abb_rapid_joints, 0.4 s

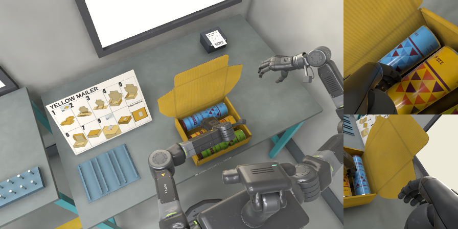R joints 53 78 -27 89 110 -76 -38, 459 -434 1073, 12 13 -98, 70 70 18, 60, tips 15 9 124, 21 84 125, 4 84 126, -12 85 122, -28 87 109. L joints 72 -8 -94 80 34 -86 91, 440 -163 824, -3 1 -100, -100 1 3, 66, tips 15 -7 125, 21 -89 125, 4 -87 125, -13 -89 122, -27 -91 108. Torso joints 287. Base. Camera -20 232 2112, 44 -18 -88, -44 -90 -4
T_ROB_R: MoveAbsJ [53.0,77.9,-27.1,88.6,110.4,-76.4,-37.7], vmax, fine, tool0;
T_ROB_R: g_MoveTo 59.9;
T_ROB_R: Set_thumb [15.0,9.4,124.1];
T_ROB_R: Set_index [21.0,84.3,125.3];
T_ROB_R: Set_middle [4.0,84.5,125.5];
T_ROB_R: Set_ring [-12.3,85.0,121.7];
T_ROB_R: Set_little [-27.9,87.1,108.8];
T_ROB_L: MoveAbsJ [71.6,-8.2,-93.5,80.3,34.4,-86.5,91.4], vmax, fine, tool0;
T_ROB_L: g_MoveTo 65.7;
T_ROB_L: Set_thumb [15.2,-7.2,124.7];
T_ROB_L: Set_index [21.3,-89.0,125.4];
T_ROB_L: Set_middle [4.1,-86.8,125.1];
T_ROB_L: Set_ring [-12.6,-89.3,121.9];
T_ROB_L: Set_little [-27.4,-90.5,108.4];
Set_torso [287.1];
Set_base [0.0,0.0,0.0];

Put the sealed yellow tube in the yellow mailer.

T_ROB_R: MoveAbsJ [53.0,77.9,-27.1,88.7,110.4,-76.4,-37.7], vmax, fine, tool0;
T_ROB_R: g_MoveTo 59.8;
T_ROB_R: Set_thumb [15.1,9.5,124.1];
T_ROB_R: Set_index [21.4,84.6,125.3];
T_ROB_R: Set_middle [4.1,83.9,125.4];
T_ROB_R: Set_ring [-12.4,85.3,121.7];
T_ROB_L: MoveAbsJ [75.5,-6.8,-88.8,85.6,37.5,-92.1,90.1], vmax, fine, tool0;
T_ROB_L: g_MoveTo 77.9;
T_ROB_L: Set_thumb [14.3,0.7,124.2];
T_ROB_L: Set_index [21.2,-89.2,125.4];
T_ROB_L: Set_middle [4.3,-96.3,124.8];
T_ROB_L: Set_ring [-12.5,-89.4,121.9];
T_ROB_L: Set_little [-27.3,-91.5,108.4];
